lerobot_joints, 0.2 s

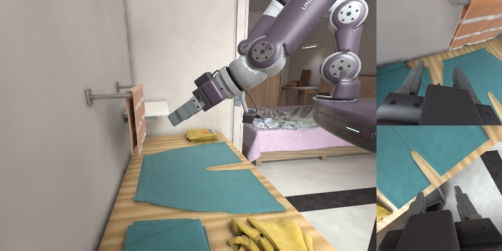R joints 23 1 32 107 0 34 -9, 374 -323 1072, 10 -4 -99, -25 -97 1, 60. L joints -5 -4 59 88 -25 -20 17, 567 109 1107, 80 -22 -56, -27 -96 -1, 60. Torso joints 782. Base. Camera 494 582 1212, 11 -96 -26, -99 -11 -3
{"right_j1.pos": 23.3, "right_j2.pos": 0.5, "right_j3.pos": 32.3, "right_j4.pos": 107.3, "right_j5.pos": 0.4, "right_j6.pos": 33.6, "right_j7.pos": -9.3, "right_grip.pos": 64, "left_j1.pos": -5.4, "left_j2.pos": -3.9, "left_j3.pos": 58.8, "left_j4.pos": 88.2, "left_j5.pos": -24.6, "left_j6.pos": -20.1, "left_j7.pos": 17.2, "left_grip.pos": 64, "t1.pos": 781.8, "forward.pos": 0.0, "left.pos": 0.0, "turn_left.pos": 0.0}

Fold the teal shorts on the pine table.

{"right_j1.pos": 18.8, "right_j2.pos": 0.8, "right_j3.pos": 34.7, "right_j4.pos": 109.5, "right_j5.pos": 0.5, "right_j6.pos": 30.4, "right_j7.pos": -9.9, "right_grip.pos": 64, "left_j1.pos": -8.8, "left_j2.pos": -0.8, "left_j3.pos": 58.6, "left_j4.pos": 85.2, "left_j5.pos": -22.0, "left_j6.pos": -16.7, "left_j7.pos": 16.3, "left_grip.pos": 64, "t1.pos": 781.8, "forward.pos": 0.0, "left.pos": 0.0, "turn_left.pos": 0.0}
